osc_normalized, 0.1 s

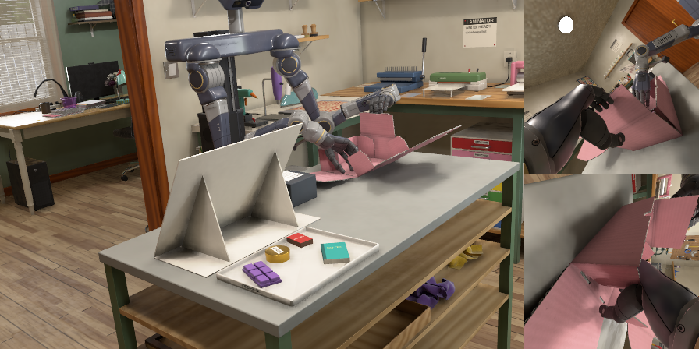R 522 15 870, 65 -5 -76, 0 100 -7, 43, tips 15 14 124, 19 68 124, 4 76 125, -12 69 122, -27 71 109. L 466 277 987, 38 -62 -68, -13 69 -71, 62, tips 15 -9 124, 21 -88 125, 4 -84 125, -13 -84 122, -28 -87 109. Base. Camera 1661 -1440 1385, -71 65 -27, 69 72 -9

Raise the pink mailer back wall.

[0.000, 0.000, 0.000, 0.000, 0.000, 0.000, 0.07, 0.000, 0.000, 0.000, 0.000, 0.000, 0.000, 0.000, 0.000, 0.000, 0.000, 0.000, 0.000, 0.000, 0.000, 0.000, 0.010, -0.031, -0.025, -0.002, 0.000, -0.014, -0.24, 0.000, -0.013, 0.000, 0.000, 0.000, 0.000, 0.000, 0.016, 0.000, 0.000, 0.013, 0.000, -0.001, 0.017, 0.000, 0.000, 0.000, 0.000]
